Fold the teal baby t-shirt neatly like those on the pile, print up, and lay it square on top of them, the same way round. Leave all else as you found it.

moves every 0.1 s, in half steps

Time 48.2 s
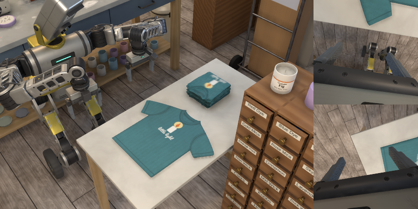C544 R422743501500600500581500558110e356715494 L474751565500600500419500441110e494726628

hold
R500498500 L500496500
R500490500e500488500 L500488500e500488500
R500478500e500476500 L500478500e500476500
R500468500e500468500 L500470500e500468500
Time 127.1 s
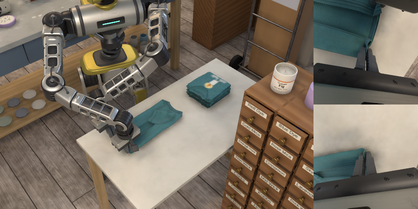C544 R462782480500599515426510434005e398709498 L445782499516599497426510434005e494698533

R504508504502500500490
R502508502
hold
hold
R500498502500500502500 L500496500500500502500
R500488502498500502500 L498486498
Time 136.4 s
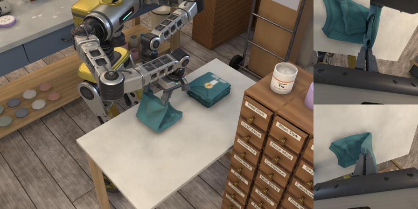C544 R500746513473596490431473432004e456689477 L482746531489596472431473433004e534679600

R476500483500508500500e473490487 L483500488500508500500 B500500518
R478500484500508500500e473492487 L481500488500508500500e486492482 B500500517
R478498484498506502500 L481500490500506500500e486492482 B500500517
R479500486500506502500 L483500490500506500500e491504487 B500500516
R481500486500506500500 L485500490500506500500e491508487 B500500515
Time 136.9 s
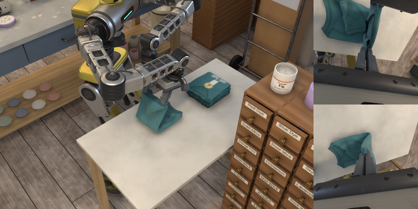C544 R500746513472596490431473433004e457688475 L481746531489596473431473433004e531679602

R481500486500506500500 L485500490500506500500e491500489 B500500514
R481500486500506500500 L487500491500506500500e491498489 B500500514
R483498488500506500500 L487500491500506500500e493504489 B500500513
R483500488500506500500 L487500493500506500500e493504489 B500500512
R483502490500506500500 L489500493500506500500 B500500511
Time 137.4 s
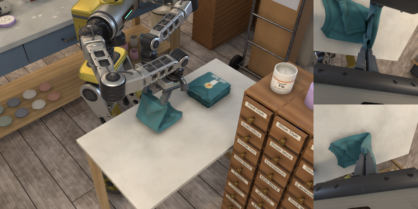C544 R499746512473596491430474433004e457688473 L481746531489596473431473433004e528680603

R485500490 L489500493500504500500 B500500510
R487498491500504500500 L488500495500504500500 B500500509
R489500491500504502500 L490500495500504500500 B500500508
R489500493500504502500 L491500493500504500500 B500500507
R491500493 L492500495 B500500506
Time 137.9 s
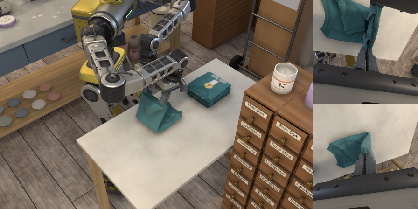C544 R499746512472596491430473434004e457688473 L481746530489596473430473434004e526680604

R493500493498502500500 L492500495500502500500 B500500505
R492500495498504500500 L494500495500504500500 B500500504
R492500495 L496500498 B500500503
R494500495 L496500498
R496500498 L496500498 B500500501
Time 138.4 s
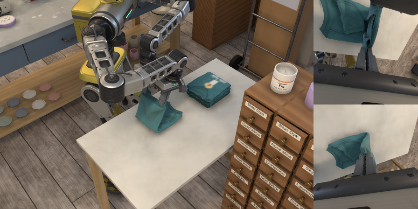C544 R498746511472596490430473434004e456688472 L480746530489596473430473434004e525680604

R496500500500502500500
R498500500 L498500500500502500500
R498500498
hold
hold
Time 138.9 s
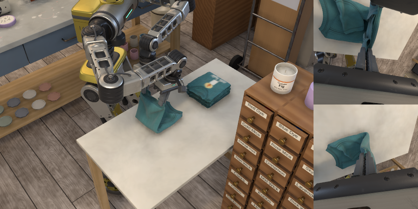C544 R497746511472596491429473435004e456688472 L480746530489596473429474435004e525680604

hold
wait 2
R504502504 L506502505498502502500
R509506509500502502500 L511506511498504504500
R517506514498502504500 L515508516498502504500
R520506518496500504500 L516506516498500504500
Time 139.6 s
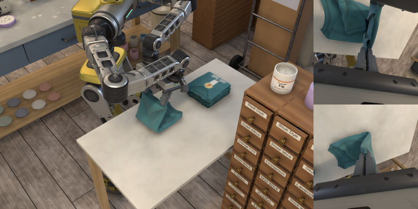C544 R500747513471595490429471436004e459689473 L482747532486595472429471436004e527682607

R520508520496500504500 L520508518496500504500
R524512523496500504500 L522512522496500504500
R528514523496500504500 L526514523496500504500
R528518525495500506500 L526516525495500506500
R530520525495500506500 L527522527495500506500
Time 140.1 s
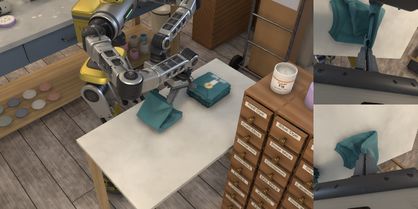C544 R507751520466593486430465437004e471691479 L489751538482593468430465438004e533685617

R530522525495500506500 L529526527495500506500
R526526525495500506500 L528526525495500506500
R524530523495500506500 L526528523495500506500
R522532520494500503500 L522532520495500506500
R520534520493500505500e537504534 L520534520495500508500
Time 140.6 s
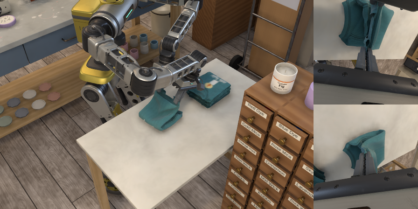C544 R514759526461590481432458439004e482695487 L496759545477590463432458439004e537691628

R518536516495500506500e533496531 L516536518495500506500
R515536514496500504500e527504529 L515536516495500506500
R511534511496500504500 L513536511495500506500
R509532509495500506500 L511536509495500506500
R505530507495500506500 L507532507495500506500
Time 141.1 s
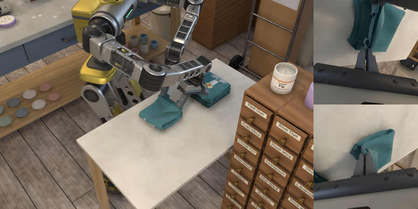C544 R517768529457587478434453441004e490697496 L499768548472587460434452441004e538699635

R502528504496500504500 L506530505496500504500
R502526504496500504500 L504526502496500504500
R500522502 L502524502
R500518500498500502500 L502520502498500502500
R500516498498500502500 L500514500498500502500
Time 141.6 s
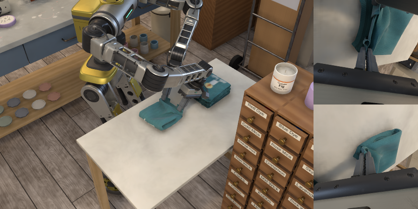C544 R517775530454585475436448443004e492701500 L500775549470585457436448443004e537705638

L500508500
hold
hold
hold
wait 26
R500500500500500502515 L500500500500500502512
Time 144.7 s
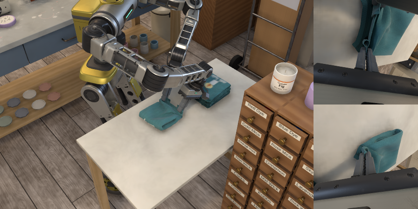C544 R517775530454585474436448443004e492702500 L500776549469585457436448443004e537706638

R500500500500500502513
R500500500500500500500 L500500500500500500500
hold
R500500500
hold
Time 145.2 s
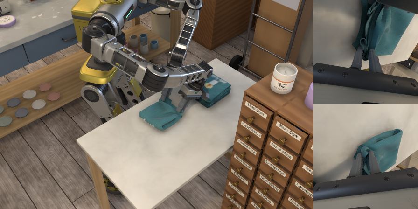C544 R517775530453585474436448443017e492702500 L500776549469585457436448443016e537706638

hold
R506500505 L506500503
R511502509 L511500509500500498504
R513500511502500498500 L513498513
R513496511502500498505 L513496513502500498497
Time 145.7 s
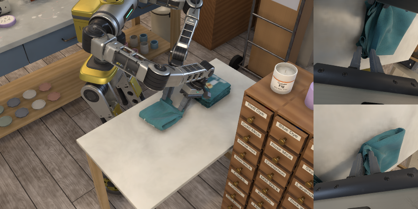C544 R519775532454585475436448443017e493702502 L502776551470585457436448443020e537705640

R513494511502500498500 L513494511
R513494509 L513494509502500498503
R510492505502500496500 L509494507502500496500
R504492504505500492507 L506492505505500494507
R502490504509500491500 L504490504509500491500
